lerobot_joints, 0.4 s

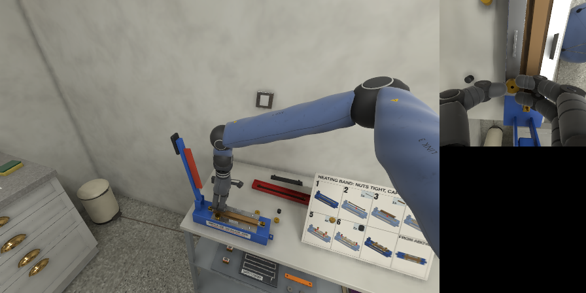R joints 100 9 -115 98 -66 7 8, 714 92 85, 0 0 -100, -98 18 0, 12, tips 0 -21 158, 15 13 160, -15 14 160. Torso joints 727. Camera 146 11 764, 83 14 -54, 16 -99 0
{"j1.pos": 100.2, "j2.pos": 9.1, "j3.pos": -115.0, "j4.pos": 97.8, "j5.pos": -65.8, "j6.pos": 6.5, "j7.pos": 8.0, "grip.pos": 8, "thumb_x.pos": 0.0, "thumb_y.pos": -20.7, "thumb_z.pos": 158.4, "index_x.pos": 15.2, "index_y.pos": 13.1, "index_z.pos": 160.2, "middle_x.pos": -15.2, "middle_y.pos": 14.5, "middle_z.pos": 160.1, "t1.pos": 727.2}

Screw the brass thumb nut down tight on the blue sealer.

{"j1.pos": 96.0, "j2.pos": 10.7, "j3.pos": -109.4, "j4.pos": 96.9, "j5.pos": -71.3, "j6.pos": 3.5, "j7.pos": 51.9, "grip.pos": 0, "thumb_x.pos": 0.0, "thumb_y.pos": -14.3, "thumb_z.pos": 155.0, "index_x.pos": 15.2, "index_y.pos": 7.0, "index_z.pos": 156.7, "middle_x.pos": -15.2, "middle_y.pos": 7.9, "middle_z.pos": 157.3, "t1.pos": 727.8}
